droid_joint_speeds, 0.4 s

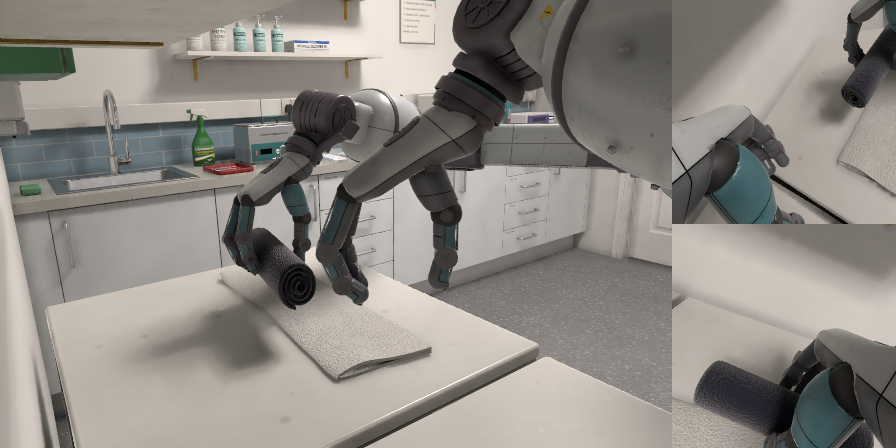R joints 123 27 -77 89 79 -63 31, 840 89 952, -10 17 -98, 81 58 2, 51, tips 22 21 153, 30 92 155, 6 93 155. L joints 141 73 -83 128 77 -89 63, 629 317 1019, -7 -2 -100, -98 -17 7, 60, tips 21 -18 153, 30 -98 155, 5 -98 155. Torso joints 280. Camera 590 792 1200, 20 -95 -26, -98 -20 -3

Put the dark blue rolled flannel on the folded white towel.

[-0.17, 0.21, 0.03, 0.24, 0.12, 0.07, -0.33, 0.72, -0.002, 0.009, -0.003, 0.000, -0.007, -0.003, 0.000, -0.008, 0.000, 0.00, 0.01, 0.00, -0.01, 0.00, 0.01, -0.03, 0.49, 0.000, 0.000, 0.000, 0.000, 0.000, 0.000, 0.000, 0.000, 0.000, 0.001]
